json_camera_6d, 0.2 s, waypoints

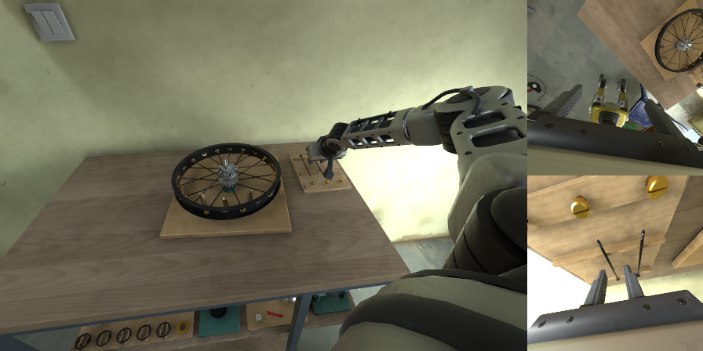R 186 -54 814, -8 23 97, -99 9 -10, 30. L -266 -105 124, 0 78 63, 77 -40 49, 110. Base. Head -39 39. Camera 506, 0 -78 -63
{"right": {"position": [0.186, -0.054, 0.814], "rotation": [0.111, 0.969, -0.219, -0.990, 0.090, -0.104], "gripper": 0.030}, "left": {"position": [-0.266, -0.105, 0.124], "rotation": [-0.635, -0.487, 0.599, 0.773, -0.400, 0.493], "gripper": 0.110}, "base": [0.000, 0.000, 0.000], "head": [-0.686, 0.681]}

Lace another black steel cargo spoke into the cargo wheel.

{"right": {"position": [0.187, -0.049, 0.818], "rotation": [0.111, 0.970, -0.217, -0.991, 0.091, -0.103], "gripper": 0.030}, "left": {"position": [-0.266, -0.105, 0.124], "rotation": [-0.635, -0.487, 0.600, 0.773, -0.400, 0.493], "gripper": 0.110}, "base": [0.000, 0.000, 0.000], "head": [-0.684, 0.680]}
